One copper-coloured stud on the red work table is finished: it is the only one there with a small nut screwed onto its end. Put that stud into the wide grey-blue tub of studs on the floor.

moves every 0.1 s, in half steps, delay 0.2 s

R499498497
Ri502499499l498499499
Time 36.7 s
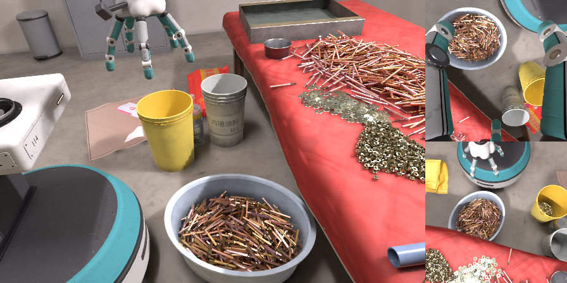C537 R463560412500600500489500599158t500410647i585472647m553573647r447573647l415472647e371464385

R500500500i510497495l490497495
R500500500i519494489l481494489
Ri518494489l482494489
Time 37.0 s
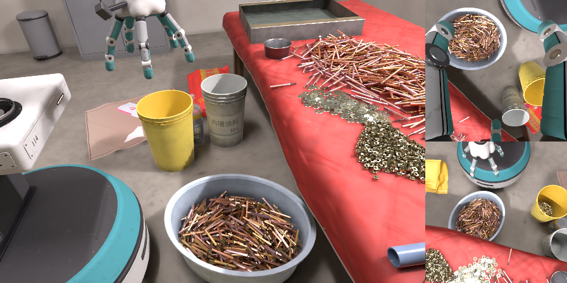C537 R463560412500600500489500599158t500410647i586472646m553573647r447573647l414472646e371464385

Ri516495489l484495489
Ri512496491l488496491
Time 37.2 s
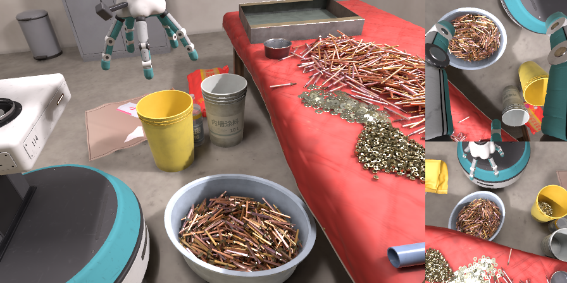C537 R463561412500600500489500599158t500410647i598468640m553573647r447573647l402468640e371464385

hold
hold
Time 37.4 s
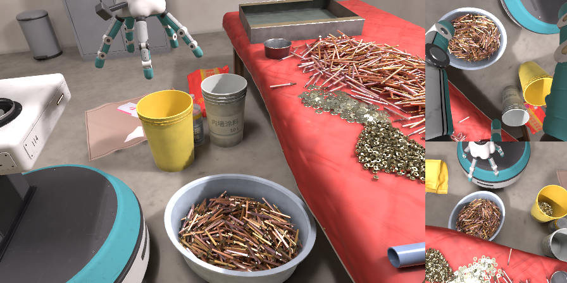C537 R463561412500600500489500599158t500410647i607465634m553573647r447573647l393465634e371464385

hold
R502498501501500496500t500504500m498497500r502497500
R506500502500502494500t500507500m496494500r504494500
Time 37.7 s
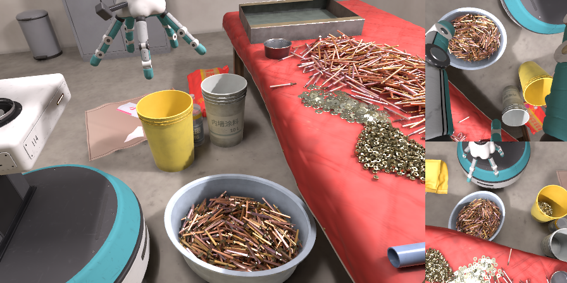C537 R463561412500600500489500599158t500410647i613463629m553573647r447573647l387463629e371464385

R507500505499502491500t500510500m494492500r506492500
R509500505498502487500t500510500m494492500r506492500
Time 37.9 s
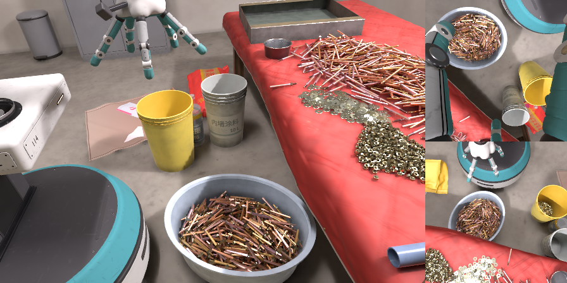C537 R463561412501600500489500599158t500411647i613463629m552572647r448572647l387463629e370464385

R512502509498502482500t500509500m494492500r506492500
R514504509497504480500t500507500m494491500r506491500
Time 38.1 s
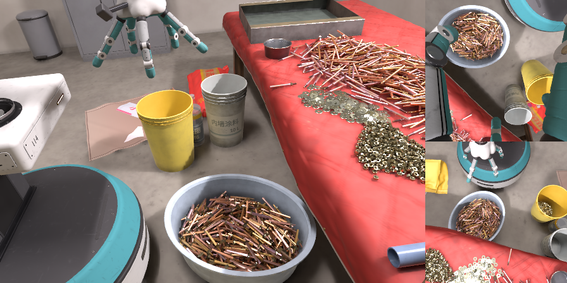C537 R464561413504600500490501599149t500417647i613463629m549567647r451567647l387463629e370464384

R517504513497504480500t500505500m494491500r506491500
R519504513497504478500t500505500m494491500r506491500
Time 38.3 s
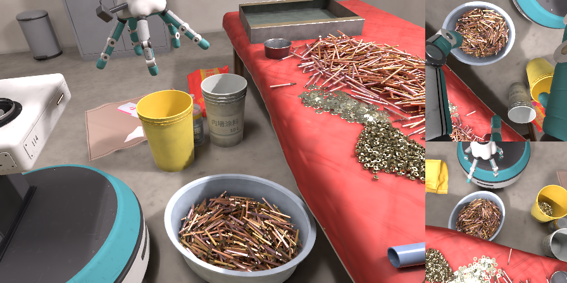C537 R465561414511599499491502600137t500424647i613463629m545562647r455562647l387463629e368464384

R520504514498506476500t500506500m493491500r507491500
R522506516501506475500t500507500m493491500r507491500
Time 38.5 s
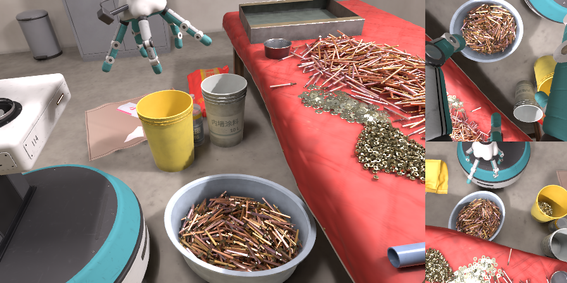C537 R467562415518598497493504600125t500428647i613463629m541556647r459556647l387463629e367464383

R525508520504504476500t500508500m493491500r507491500
R528508521504504476500t500508500m493491500r507491500
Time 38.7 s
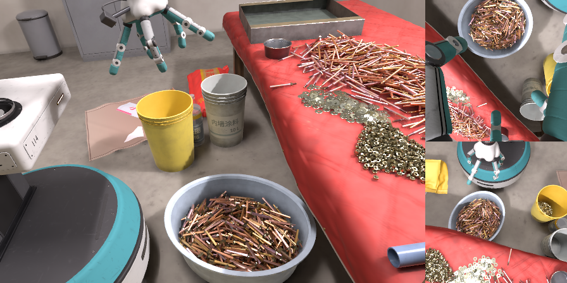C537 R470562417527596496495506600115t500431647i613463629m538551647r462551647l387463629e366464382

R532510522504504476500t500508500m493491500r507491500
R535512526506504477500t500508499m493491497r507491497
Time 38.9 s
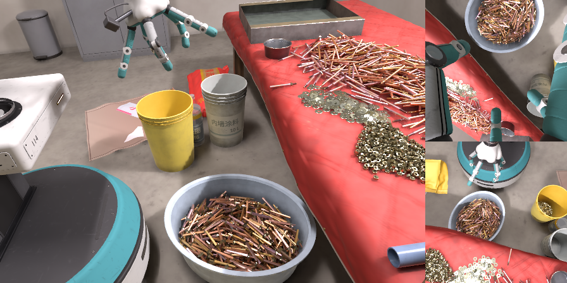C537 R473563419536593496498505600103t500435647i613463629m533546647r467546647l387463629e366464382

R540514530510504478500t500508500m493490493r507490493
R545516534511504481500t500509500m493490490r507490490
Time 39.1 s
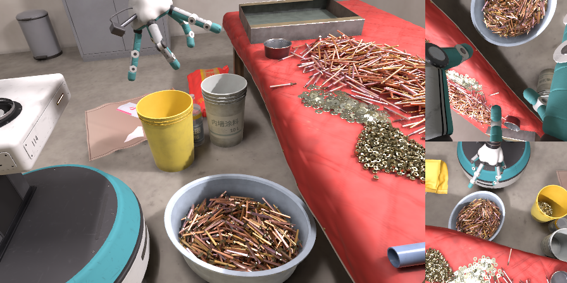C537 R477564422544590497500504600091t500441647i613463629m529541647r471541647l387463629e367464382

R546518536511504483500t500510500m494491488r506491488
R548518537512504485500t500511496m494492492r506492492
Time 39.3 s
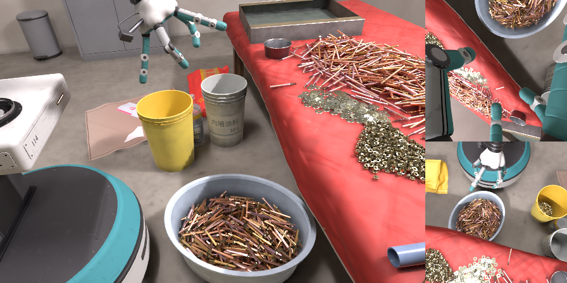C537 R482566425551586499502500600077t500446646i613463629m525535644r475535644l387463629e370464384

R548518537511502487500t500512492m494492496r506492496
R548520537508502490500t500511489m498497499r502497499
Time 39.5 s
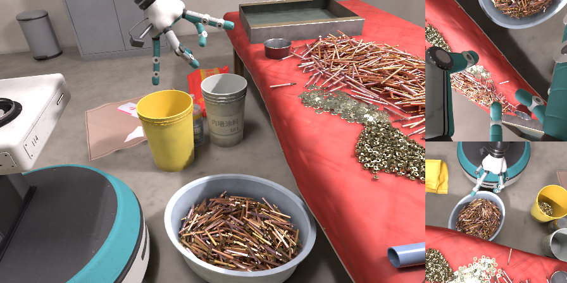C537 R487568430557582502503496600063t500451647i613463629m520528637r480528637l387463629e375464387

R546522536507502492500t500510490m498497500r502497500
R546520536507502494500t500510494m498497500r502497500
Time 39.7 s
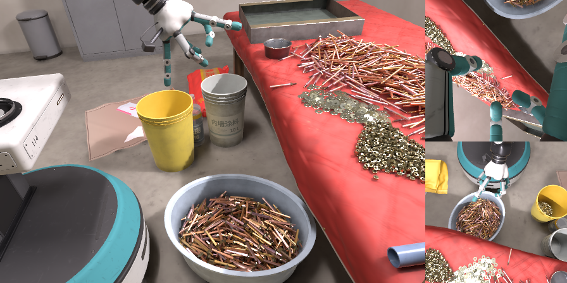C537 R493570434560580504504492600050t500459643i613463629m517524633r483524633l387463629e381464390

R546520536507502494500t500509497
R546522536506502496500t500503501m499498499r501498499
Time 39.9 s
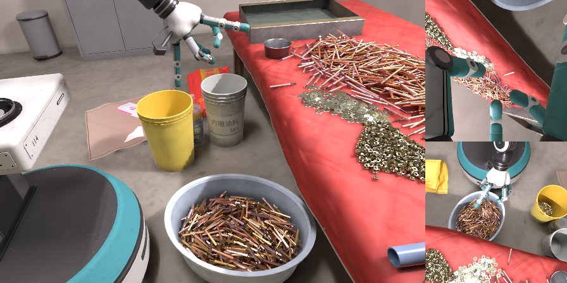C537 R498573438563578506504489599043t500466636i613463629m516522633r484522633l387463629e387465393

R546524538504502495500t500503497i498501502m495493495r505493495l502501502
R546524538t500496499i500500499m500500499r500500499l500500499
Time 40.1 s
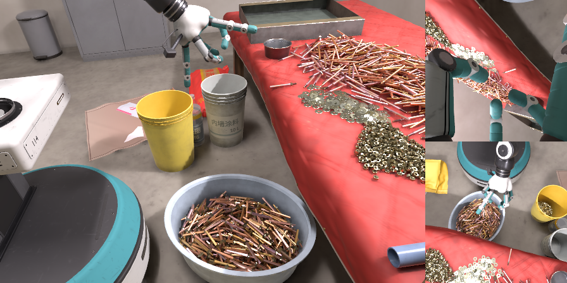C537 R504575443564576507505487599036t500472633i613463629m515520633r485520633l387463629e393467397

R544524537501502496500t500500499i500500499m501501501r499501501l500500499
R544524537501502496500t500503501i501500499r498503502l499500499
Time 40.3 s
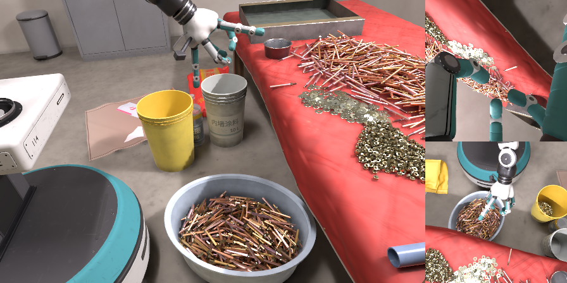C537 R509578447565575507506485599032t500473633i613463629m513518632r486518632l387463629e399469401

R544524537501502496500t500508497i499500502m497496498r503496498l501500502
R544526537501502496500t500501500i501500500m500501500r500501500l499500500
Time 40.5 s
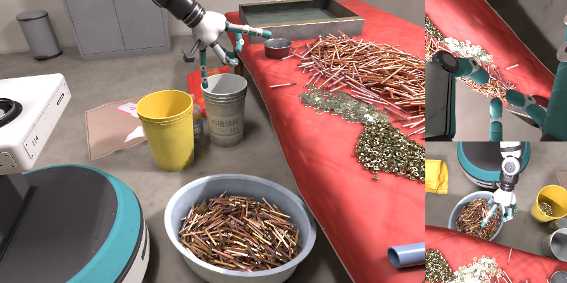C537 R514581452566575507506485599032t500472632i611464630m513518631r487518631l389464630e404471405

R544526537501502496500t500500501
R544528537501502496500
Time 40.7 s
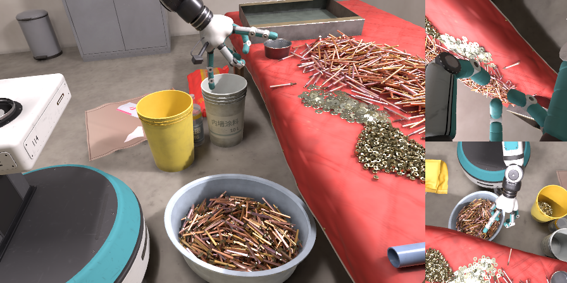C537 R519584456567574507507485599030t500476632i613463629m514518632r487518632l387463629e410475409

R543528535501502496500m501501501r499501501
R543528535501502496500
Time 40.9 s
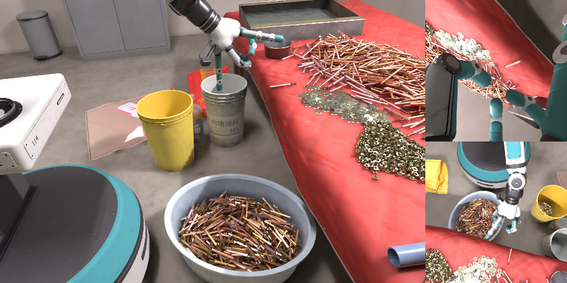C537 R524588460568573506508484598030t500476632i612464630m513518632r487518631l388464630e415479412

R543528535503502497500
R543530533503502499500
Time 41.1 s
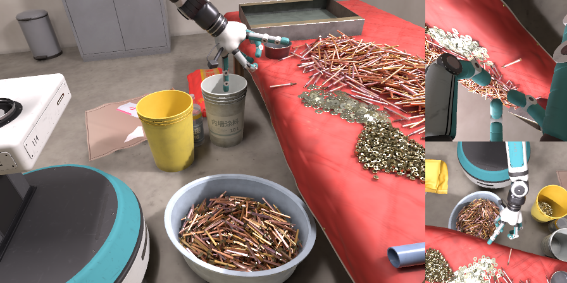C537 R529591464568573506509484598032t500476633i613464629m514519632r486519632l387464629e419483416

R544532531503502499500
R542532530504502499500
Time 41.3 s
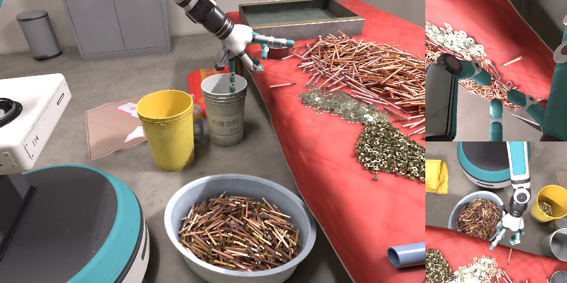C537 R534595469569572506509483598032t500476633i613464629m514519632r486519632l387464629e424488419

R539528527505500498500
R537524522505500498500
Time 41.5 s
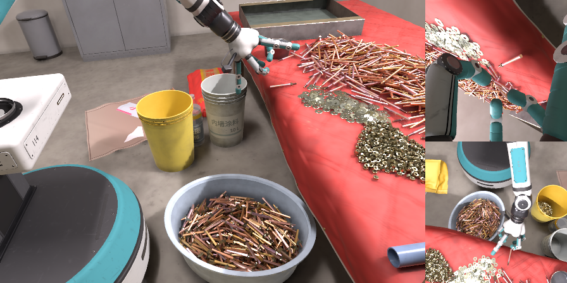C537 R539599472569572506510483598032t500476633i613464629m514519632r486519632l387464629e428493423

R531518515504500499500
R524514511504500499500
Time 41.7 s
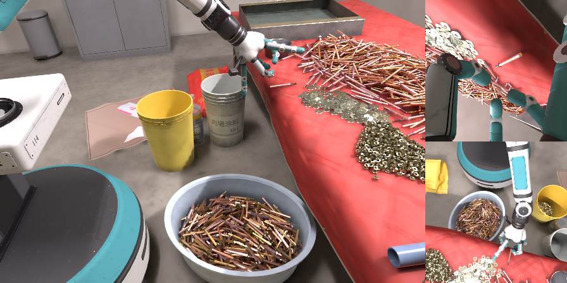C537 R544602476569572507511481598032t500476633i613464629m514519632r486519632l387464629e431498425

R518510509
R511508506501500498500
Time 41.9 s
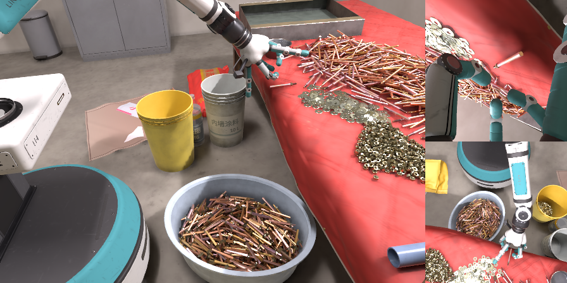C537 R547605478569572507511479597032t500476633i613464629m514519632r486519632l387464629e434502426

R506500502
hold
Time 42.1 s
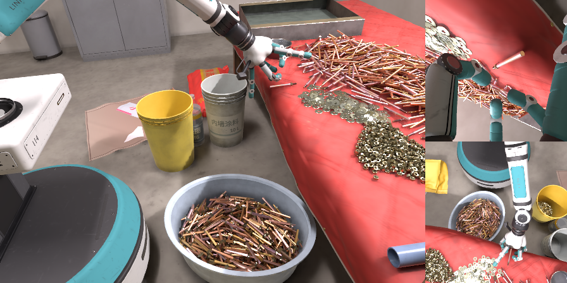C537 R550607479569572508511478597032t500476633i613464629m514519632r486519632l387464629e436504427

hold
hold
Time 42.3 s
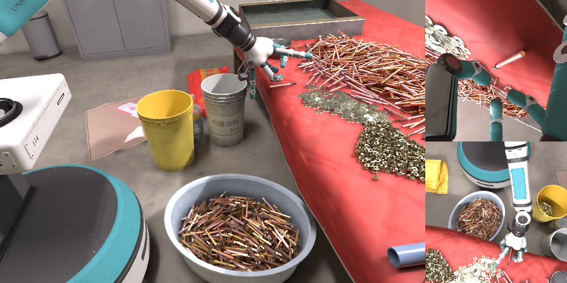C537 R550607479570571508511478597032t500476633i613464629m514519632r486519632l387464629e436505427

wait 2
R497496497
hold
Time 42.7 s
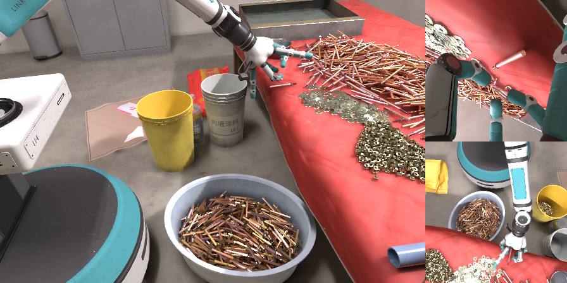C537 R550607479570571508511478597032t500476633i613464629m514519632r486519632l387464629e436505427

R498496499
hold
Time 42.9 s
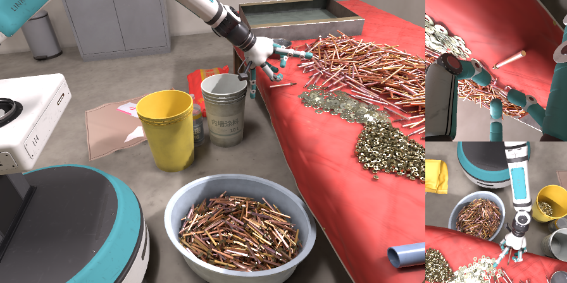C537 R550607479570571508511478597032t500476633i613464629m514519632r486519632l387464629e436505427

hold
R507506498t500502499m499499500r501499500
R515518499t500501499m500499500r500499500
R517530500t500505497i499500501m498496498r502497498l501500501
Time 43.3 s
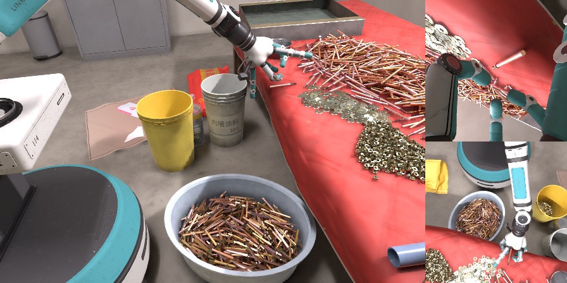C537 R550607479570571508511478597032t500476633i613464629m514519632r486519632l387464629e436505427

R515534501503500499500t500501500i500500499m499499500r501499500l500500499
R509532499t500501500m499499500r501499500
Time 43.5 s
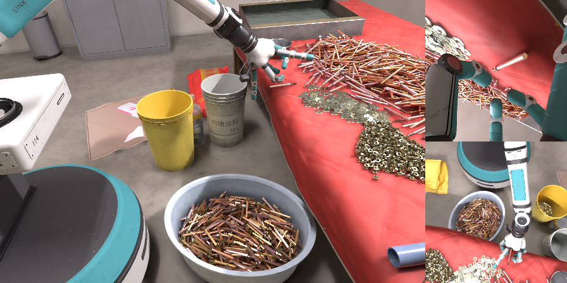C537 R552609479570571508511479597030t500477632i613464629m514519632r486519632l387464629e437507427

R503524497t500505497i498500501m496495497r504495497l502500501
R499514497t500500501i502499498m500500501r500500501l498499498
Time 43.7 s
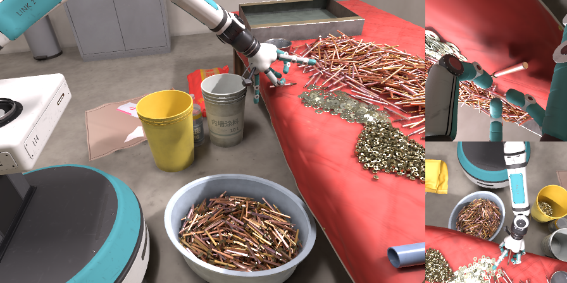C537 R554613479570571508511478597026t500479631i612464630m513517632r487517632l388464630e439511428

R498508499t500501499i503499497m499499499r501499499l497499497
Rt500505498i502500499m497496498r503496498l498500499
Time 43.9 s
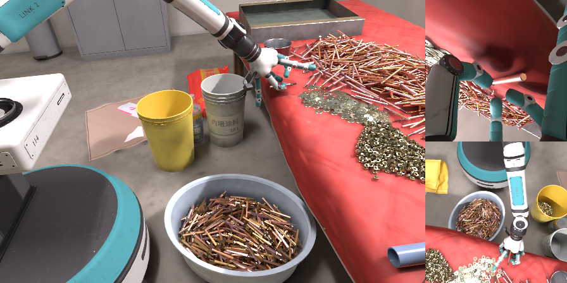C537 R554616479570571509511478597025t500480631i609465633m512516632r488517632l391465633e440513429

Rt500500501i504499497m500500501r500500501l496499496
Rt500501500i502500498m499499500r501499500l498499498
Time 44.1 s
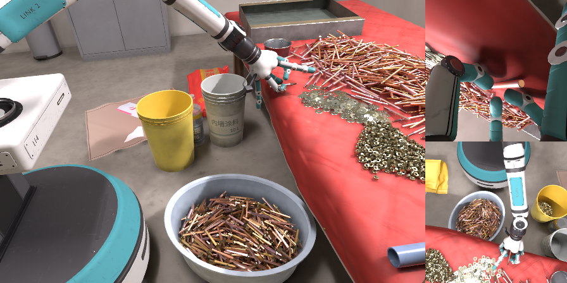C537 R554618479570571509511478597023t500480631i609464633m511516632r489516631l391464633e441513429

Rt500496503i503499497m502503502r498502502l497499497
Ri503499497
